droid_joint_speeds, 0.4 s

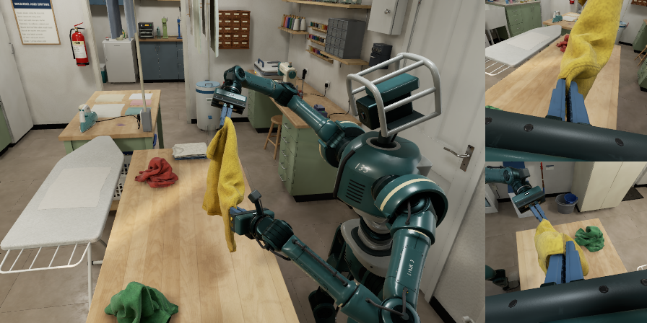R joints 129 50 -102 83 144 -65 -56, 516 -145 1404, 28 77 -57, 95 -13 28, 2. L joints 57 51 -49 109 106 -40 -39, 508 74 1215, 35 -90 -26, -93 -33 -14, 5. Torso joints 504. Base. Camera 636 864 1790, -16 -88 -46, -99 17 2

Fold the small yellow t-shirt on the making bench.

[0.00, -0.15, 0.05, -0.03, -0.03, 0.06, 0.12, 1.00, -0.39, -0.28, -0.04, -0.07, -0.01, 0.38, -0.21, 1.00, 0.000, 0.000, 0.000, 0.000]
